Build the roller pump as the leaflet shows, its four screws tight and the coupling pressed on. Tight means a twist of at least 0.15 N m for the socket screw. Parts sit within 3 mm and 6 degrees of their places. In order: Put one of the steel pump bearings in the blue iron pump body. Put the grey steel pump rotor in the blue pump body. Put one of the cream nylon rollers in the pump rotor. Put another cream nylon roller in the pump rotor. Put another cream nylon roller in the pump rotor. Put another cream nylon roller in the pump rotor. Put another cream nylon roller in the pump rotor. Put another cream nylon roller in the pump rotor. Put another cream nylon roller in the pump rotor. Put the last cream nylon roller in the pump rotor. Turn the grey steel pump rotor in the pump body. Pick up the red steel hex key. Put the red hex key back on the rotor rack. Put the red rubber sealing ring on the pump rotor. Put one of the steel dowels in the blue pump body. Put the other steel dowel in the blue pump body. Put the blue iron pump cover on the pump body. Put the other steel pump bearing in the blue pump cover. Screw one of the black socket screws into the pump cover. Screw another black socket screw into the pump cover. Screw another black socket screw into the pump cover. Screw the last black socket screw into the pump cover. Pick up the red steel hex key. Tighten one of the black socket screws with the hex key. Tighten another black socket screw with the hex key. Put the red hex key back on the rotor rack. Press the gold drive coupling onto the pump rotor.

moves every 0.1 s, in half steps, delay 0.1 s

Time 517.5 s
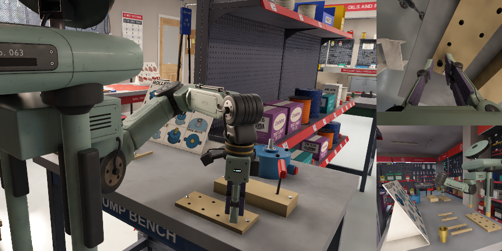C513 R531585412500600500520500598025e489532492

R502502499
hold
hold
R500500500500500500481
hold
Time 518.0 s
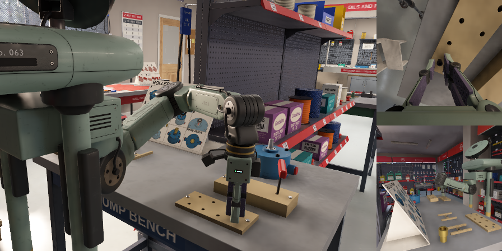C513 R531585412500600500520500598018e489532492

hold
hold
hold
hold
hold
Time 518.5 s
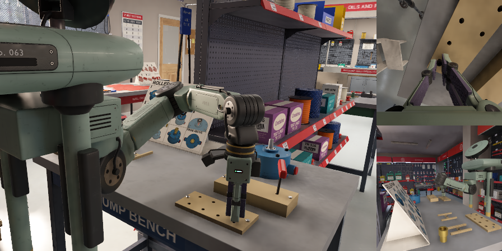C513 R531585412500600500520500598011e489532492

hold
R498498499
R498492499
R500486500
R499478502
R498474506500494500500
